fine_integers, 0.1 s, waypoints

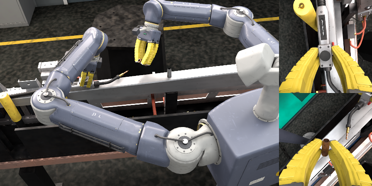R 576 184 1154, -41 43 -80, 88 43 -22, 16. L 610 451 1102, 8 34 -94, 97 -26 -1, 31. Camera -341 451 2008, 65 -17 -74, -32 -95 -6
57555,18380,115449,-14047,-20831,-1717,1646,61038,45058,110243,-22950,-17609,-4060,3117

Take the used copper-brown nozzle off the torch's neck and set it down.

56527,18394,115349,-10090,-20909,-3033,161,61057,45174,110120,-22885,-17725,-4035,336
